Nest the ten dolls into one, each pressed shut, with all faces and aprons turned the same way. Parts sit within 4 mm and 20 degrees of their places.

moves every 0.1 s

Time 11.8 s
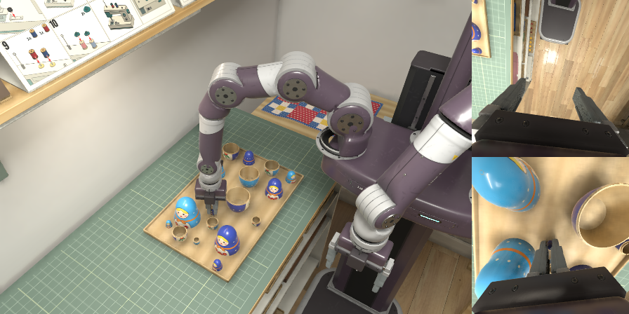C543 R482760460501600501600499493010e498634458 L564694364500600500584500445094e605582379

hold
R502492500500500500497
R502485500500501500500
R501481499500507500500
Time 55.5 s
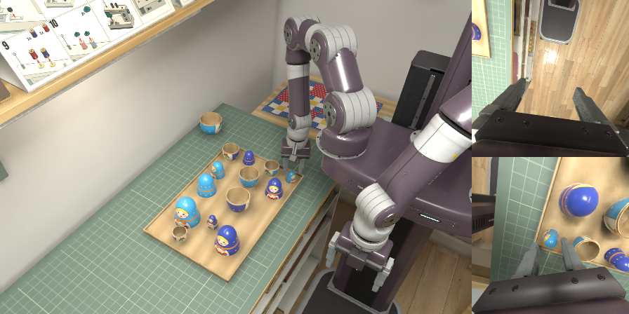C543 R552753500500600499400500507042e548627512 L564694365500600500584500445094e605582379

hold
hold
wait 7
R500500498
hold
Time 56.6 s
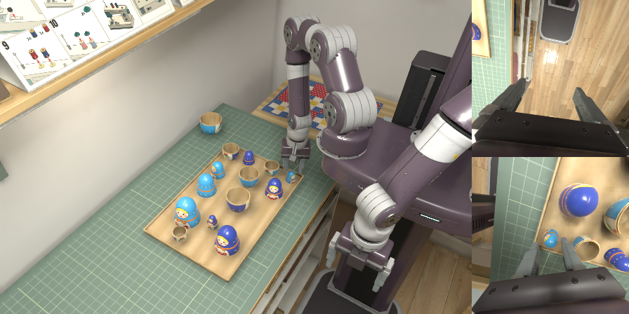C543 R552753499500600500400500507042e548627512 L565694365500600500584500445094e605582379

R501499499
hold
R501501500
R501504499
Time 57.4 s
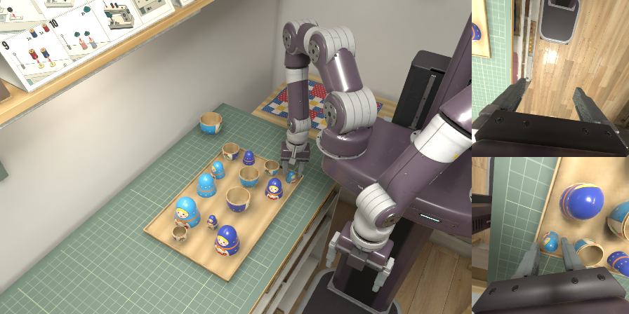C543 R552756499500600499400500507042e547631513 L565694365500600500584500445094e605582379

R501506500
R500504500
R500502500
hold
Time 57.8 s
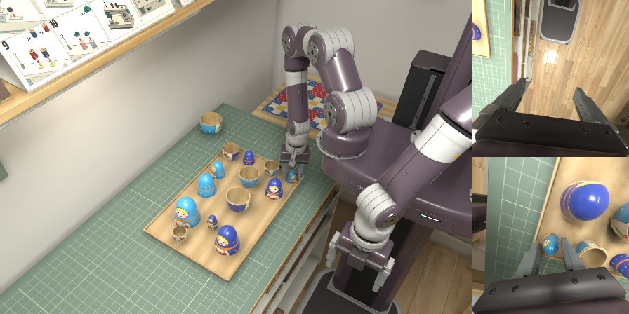C543 R552759499500600499400500507042e547633513 L565694365500600500584500445094e605582379

hold
R500499499500500500460
R500499499500500500460
R501500499500500500470
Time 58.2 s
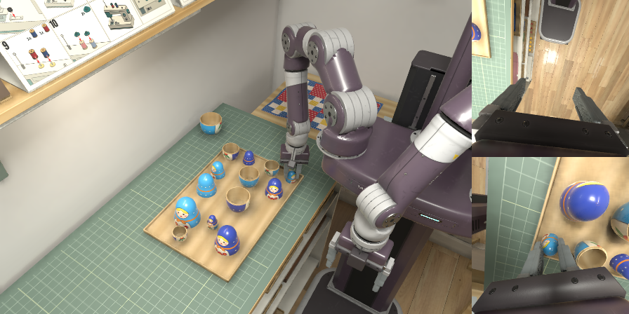C543 R551759499500600499400500507030e547633513 L565694365500600500584500445094e605582379

hold
hold
hold
R500493500
R500485500
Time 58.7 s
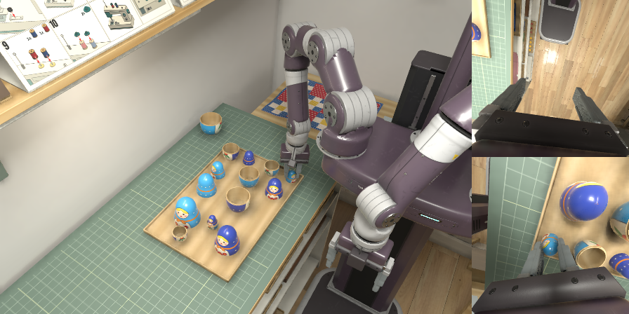C543 R551757499500600500400500507030e547633513 L565694365500600500584500445094e605582379

R499473498500501500500
R496465495500504500500
R488464489500509500500
R478471483500514500500
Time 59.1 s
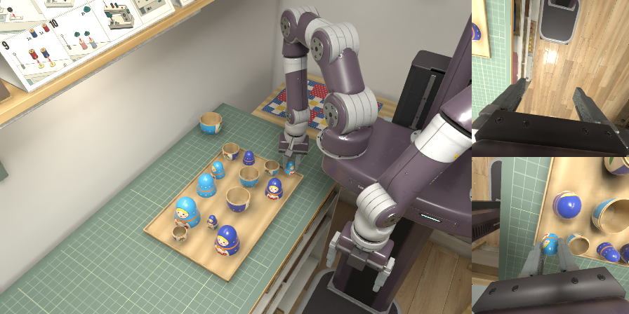C543 R548744497500600500401500516030e545619508 L565694365500600500584500445094e605582379

R470479478500516500500
R465485474499517500500
R463490472499517501500
R463494471499516501500
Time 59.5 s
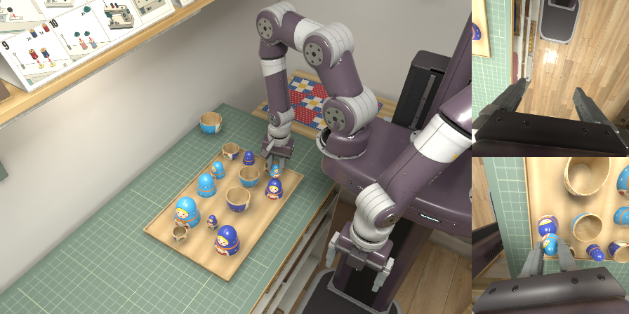C543 R533738486501600500408501539029e528612495 L564694365500600500584500445094e605582379

R464496471500516501500
R464497471500516501500
R464498471499515501500
R465498472499514501500
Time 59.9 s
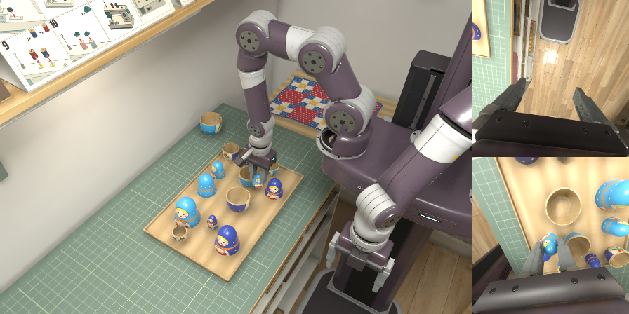C543 R518737474501600501419500559029e515611478 L565694365500600500584500445094e605582379

R466499473499514501500
R465500473499515501500
R464501473499515501500
R463501473500515501500
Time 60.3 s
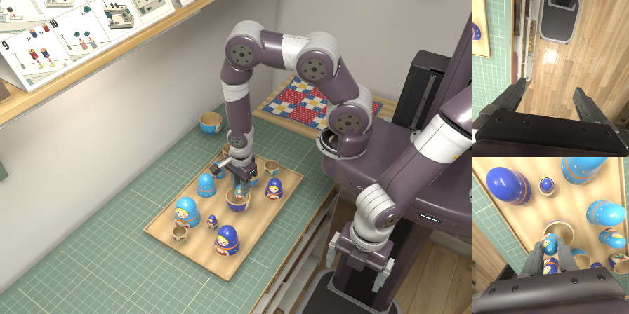C543 R503737463500600500433500575029e508611463 L564694364500600500584500445094e605582379

R464501473500515501500
R464502473500515501500
R464503473500516500500e491509475
R466506475500515500500 Le499500500
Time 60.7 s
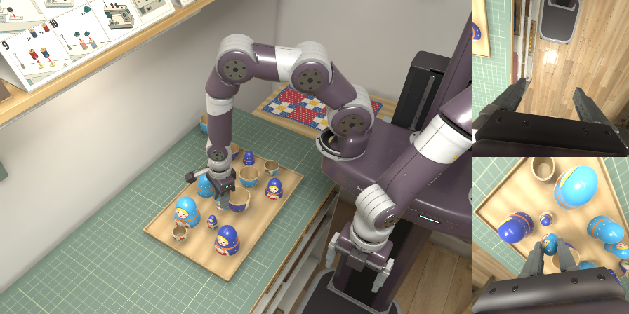C543 R488739452501600500452500588029e503613452 L564694364500600500584500445094e606582379

R475514481500511501500
R486521488500506501500
R495524495500503501500
R499519499
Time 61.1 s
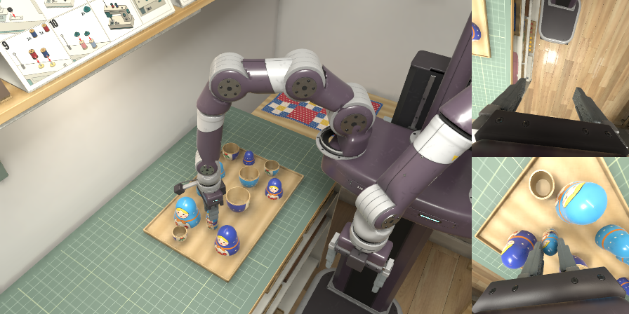C543 R482748447500600501459500591029e498622447 L564694364500600500584500445094e605582379

R501513500
R502508500
hold
hold
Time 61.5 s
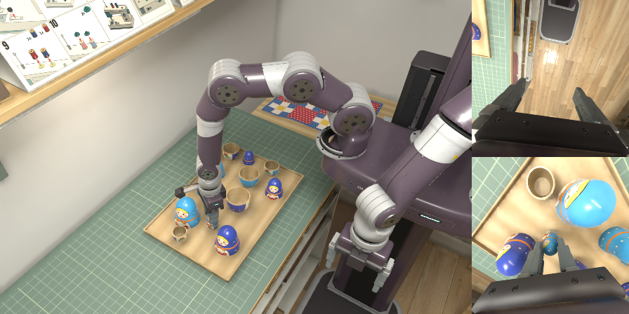C543 R482751447500600500459499591029e497626447 L564694364500600500584500445094e605582379

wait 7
R502499501
hold
hold
hold
hold
hold
R502500501
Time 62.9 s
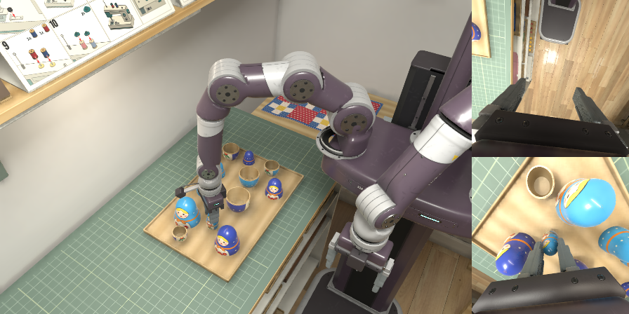C543 R482751447500600500459499591029e497626447 L564694364500600500584500445094e605582379

R502501501
R501501501
R501501500
R501502500
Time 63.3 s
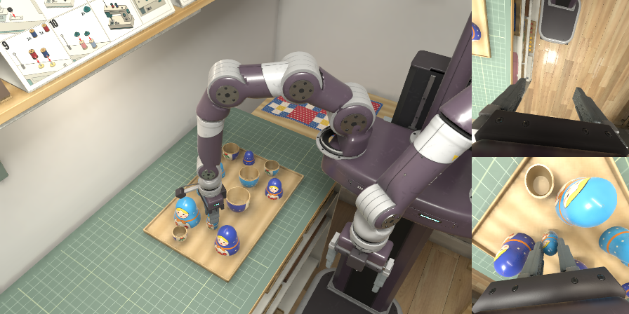C543 R483752448500600500459499591029e497626447 L564694364500600500584500445094e605582379

R501502500
R501502501
R502502501
hold
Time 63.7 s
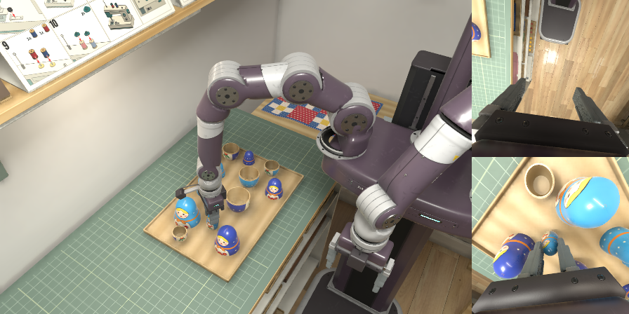C543 R483752447499600500459500591029e497627447 L565694364500600500584500445094e605582379

hold
hold
hold
hold
R502500501
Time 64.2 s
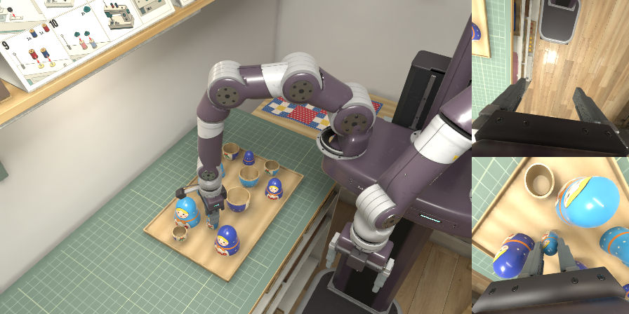C543 R483752448500600500459500591029e497627447 L565694364500600500584500445094e605582379

R502497501
R501494500
R501491500
R502491500
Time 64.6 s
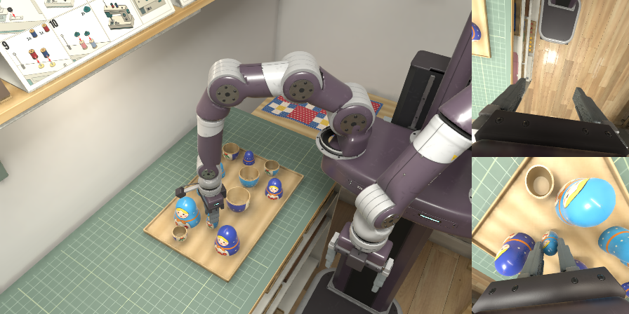C543 R482751448500600500459499591029e498625447 L564694364500600500584500445094e605582379

R502493500
hold
R501498500
hold
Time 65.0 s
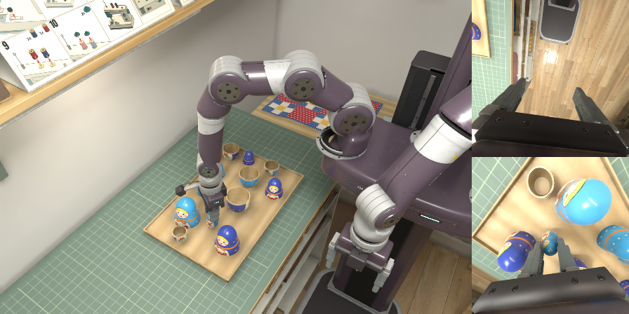C543 R483749448500600500459499591029e498624447 L564694364500600500584500445094e605582379

hold
hold
R502493500
R501487500500499500500
R498481499500494500500
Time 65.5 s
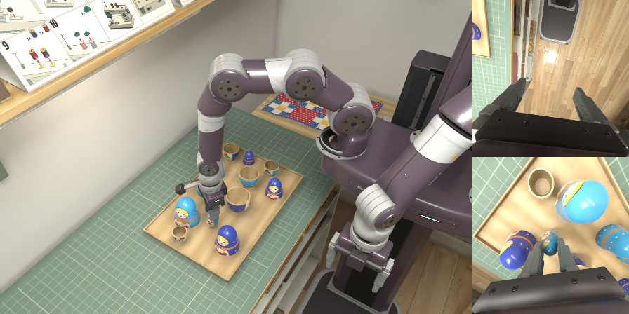C543 R483747447500600500459499591029e499622447 L564694364500600500584500445094e605582379

R494478497500489500500
R490481495500486499500
R487487495500484499500
R484492494499483500500
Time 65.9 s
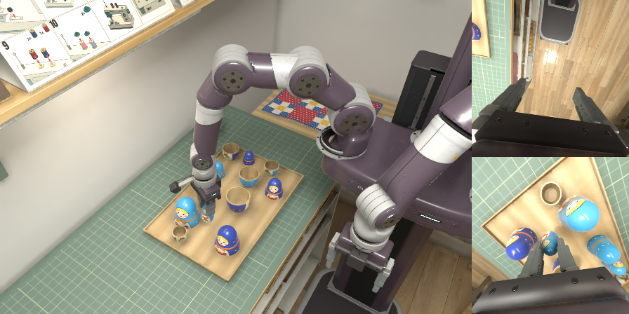C543 R478740446500600501442500581029e500616446 L565694364500600500584500445094e605582379

R484494493499483500500
R483495493500483500500
R483495492500483501500
R482497492500483501500
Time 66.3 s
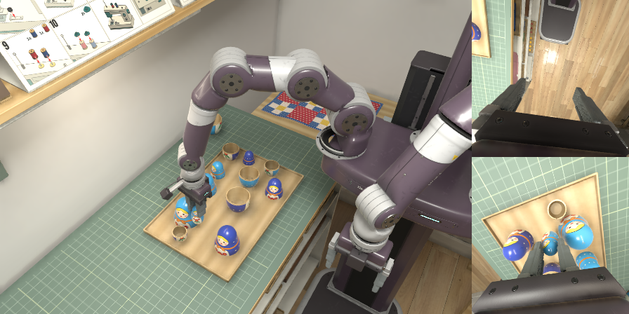C543 R471738443500600500424500564029e499617444 L564694364500600500584500445094e605582379

R483499492500483501500
R482500492500483500500
R483500493499484500500
R484499494499484501500
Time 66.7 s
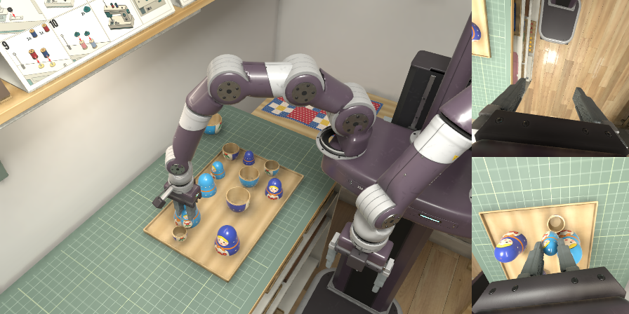C543 R463738439500600500410500544029e497620441 L564694364500600500584500445094e605582379

R486500495500484501500
R489505496500488500500
R493509497500492500500
R498510499
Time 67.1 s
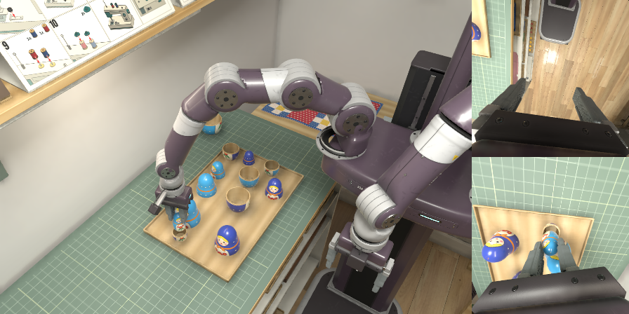C543 R458740437501600500404501528029e495625440 L564694364500600500584500445094e605582379

R500508500
R502503500
R502500500
hold
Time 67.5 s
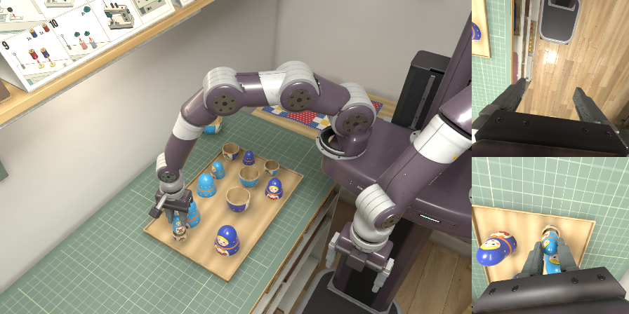C543 R458743437500600500403500526029e495627440 L564694364500600500584500445094e605582379

hold
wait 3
R501502500500498500500
R501505499500496500500
R501507499
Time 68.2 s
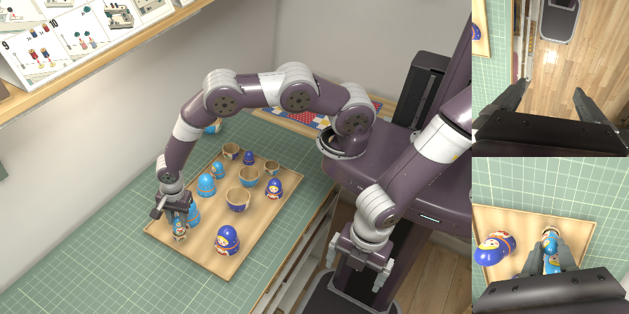C543 R457744437501600500403501523029e495628440 L564694364500600500584500445094e605582379

R500508499500499501500
R501510500
R501509500
R501508500
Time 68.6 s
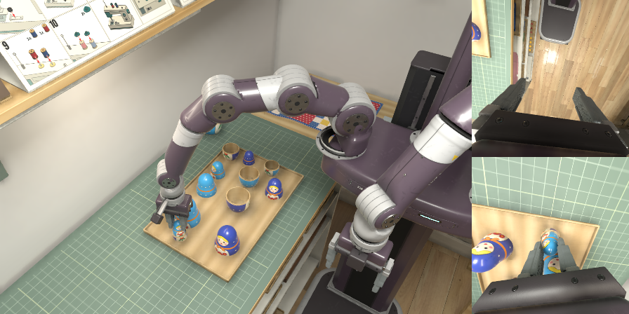C543 R457749436500600500403500523029e494632440 L564694364500600500584500445094e605582379

R502507500
R502505500
R502503500
hold
